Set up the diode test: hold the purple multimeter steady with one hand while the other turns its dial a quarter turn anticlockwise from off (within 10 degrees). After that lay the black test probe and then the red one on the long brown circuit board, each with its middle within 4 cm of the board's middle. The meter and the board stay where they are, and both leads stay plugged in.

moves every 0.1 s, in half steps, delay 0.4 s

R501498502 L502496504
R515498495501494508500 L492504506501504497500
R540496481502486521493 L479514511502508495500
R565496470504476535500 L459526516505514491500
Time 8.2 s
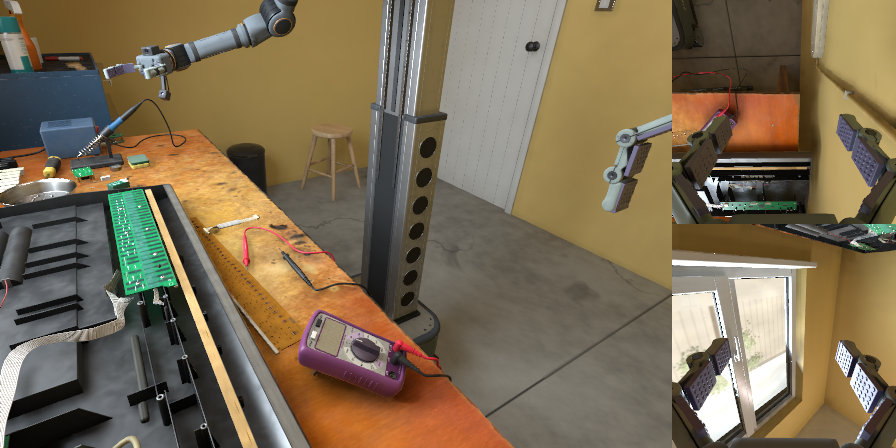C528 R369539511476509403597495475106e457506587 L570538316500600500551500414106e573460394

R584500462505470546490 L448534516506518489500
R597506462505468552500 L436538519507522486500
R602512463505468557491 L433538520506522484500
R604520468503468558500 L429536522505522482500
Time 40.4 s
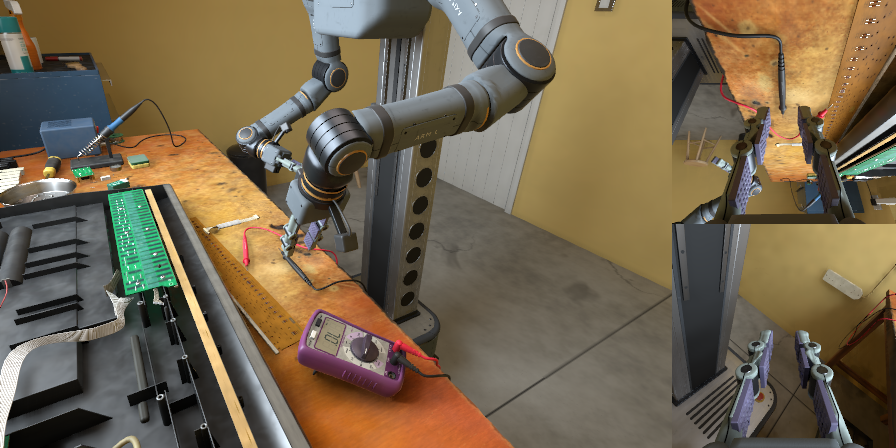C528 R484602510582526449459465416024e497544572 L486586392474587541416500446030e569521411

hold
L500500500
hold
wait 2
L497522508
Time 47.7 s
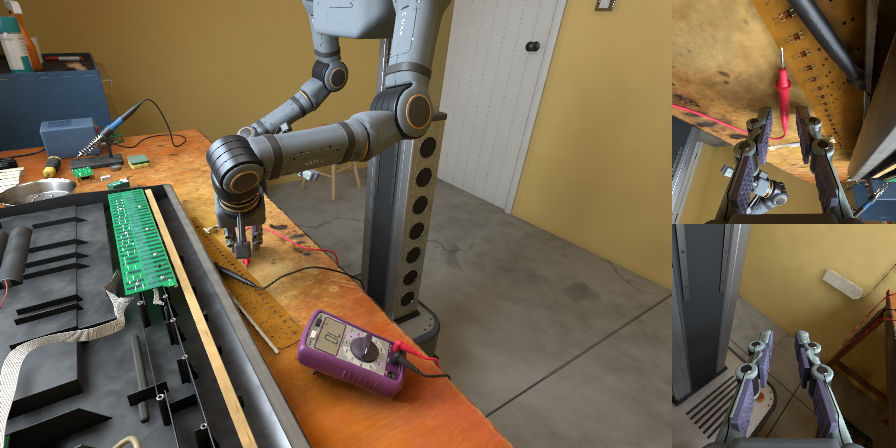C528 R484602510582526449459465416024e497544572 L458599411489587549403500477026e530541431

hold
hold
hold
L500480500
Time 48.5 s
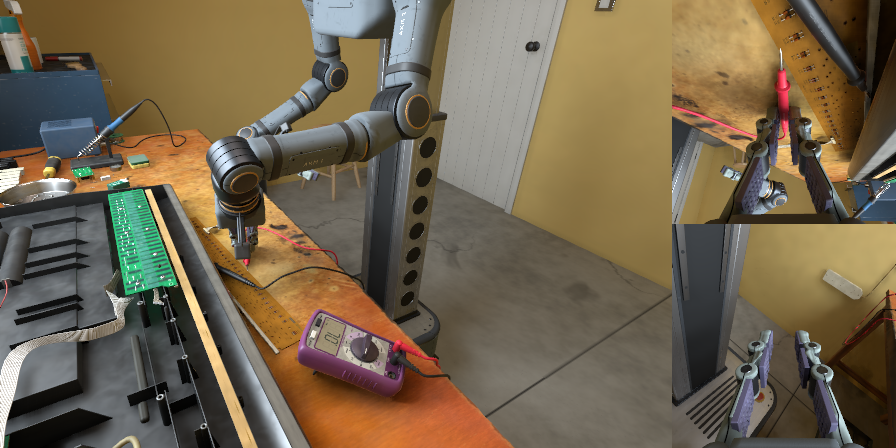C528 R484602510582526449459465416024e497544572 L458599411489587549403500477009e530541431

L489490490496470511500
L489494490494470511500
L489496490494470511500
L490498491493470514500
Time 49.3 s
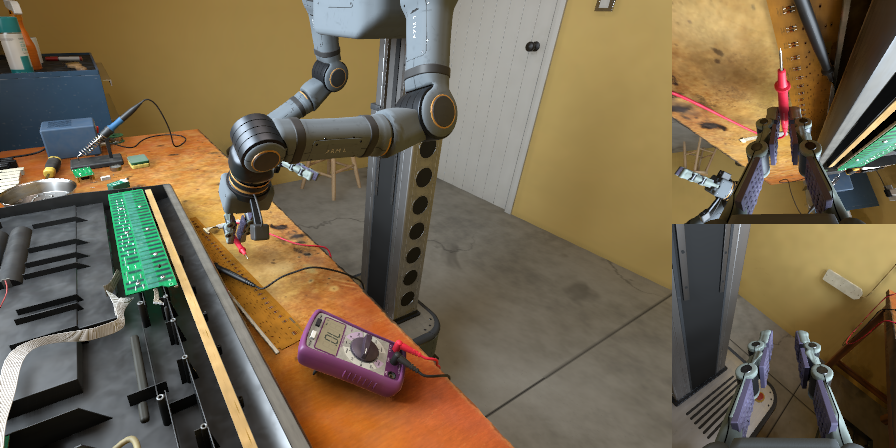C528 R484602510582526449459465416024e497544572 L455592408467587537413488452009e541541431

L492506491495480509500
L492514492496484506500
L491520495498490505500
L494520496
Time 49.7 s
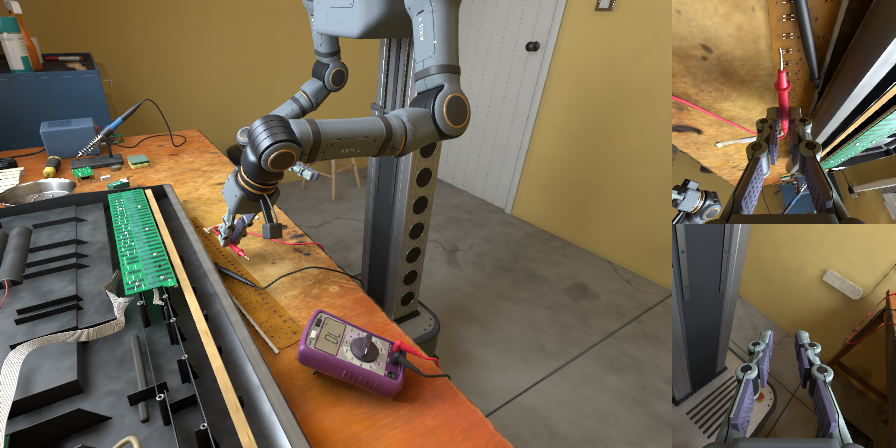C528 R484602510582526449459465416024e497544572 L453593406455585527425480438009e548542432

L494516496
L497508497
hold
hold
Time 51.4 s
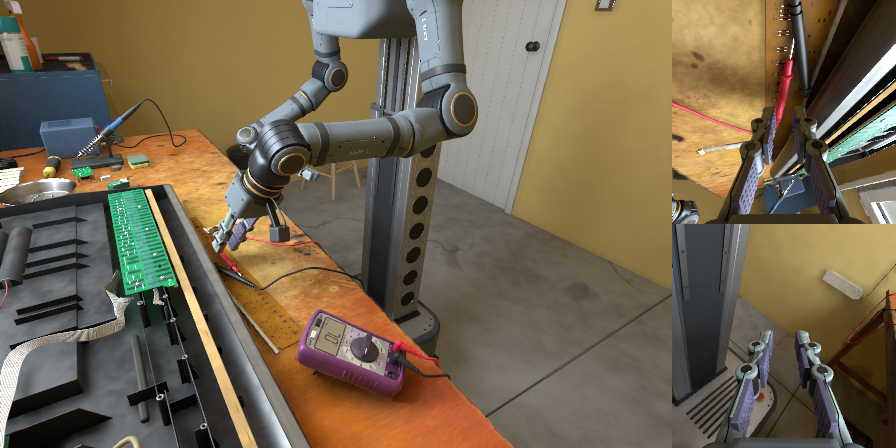C528 R484602510582526449459465416024e497544572 L453592403450584520432476431018e551541433

L547444523
L541452519
L529466516
L517480510
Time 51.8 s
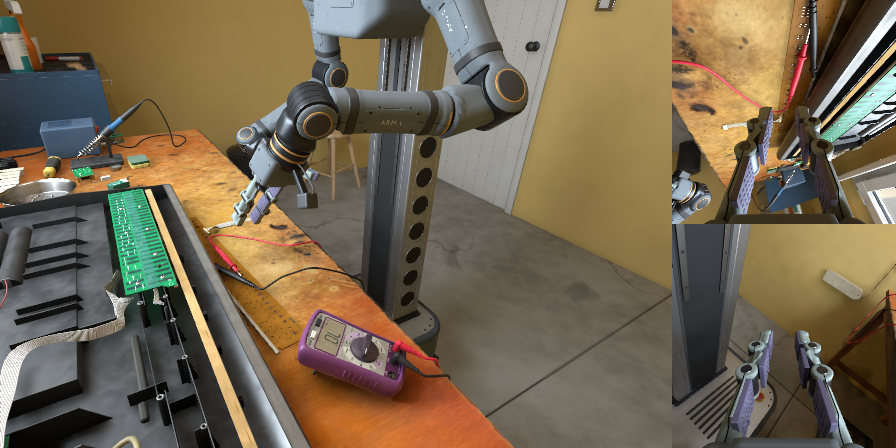C528 R484602510582526449459465416024e497544572 L465578407449584519433475431037e571528421

hold
hold
hold
hold
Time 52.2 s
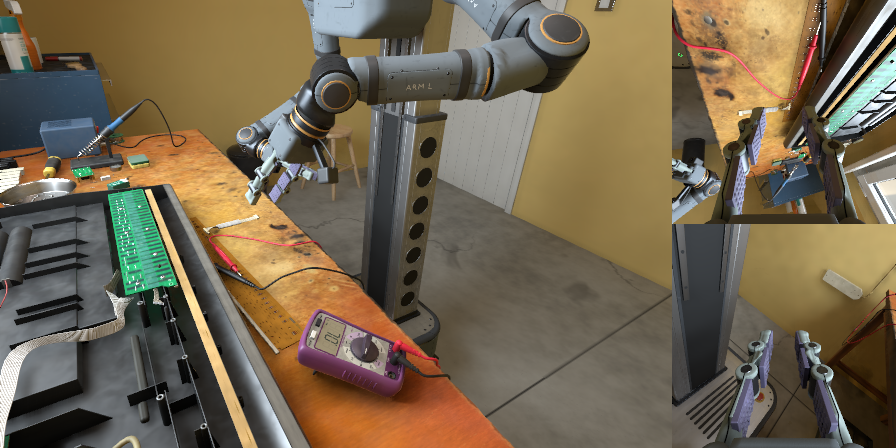C528 R484602510582526449459465416024e497544572 L471571409449584519432475431040e579513411

L501498502
hold
hold
hold
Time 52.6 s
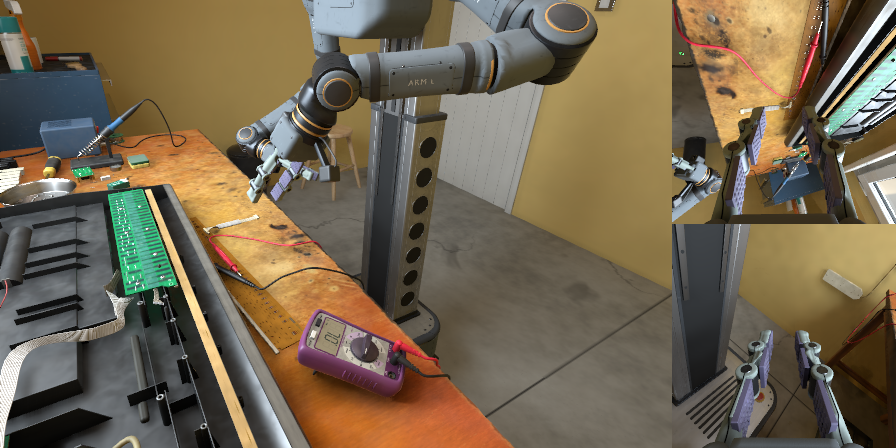C528 R484602510582526449459465416024e497544572 L471571409449584520432475431040e579510409

hold
hold
hold
hold
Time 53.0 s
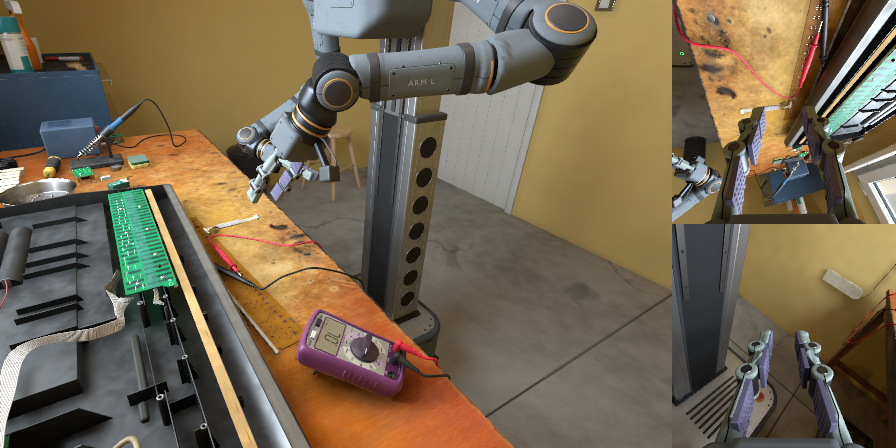C528 R484602510582526449459465416024e497544572 L471571409449584520432475431040e579510409

hold
hold
hold
hold
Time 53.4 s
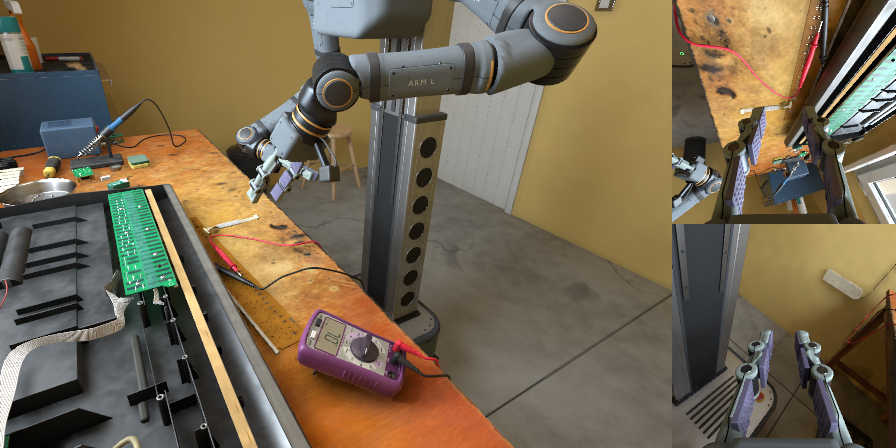C528 R484602510582526449459465416024e497544572 L471571409449584520432475431040e579510409

done
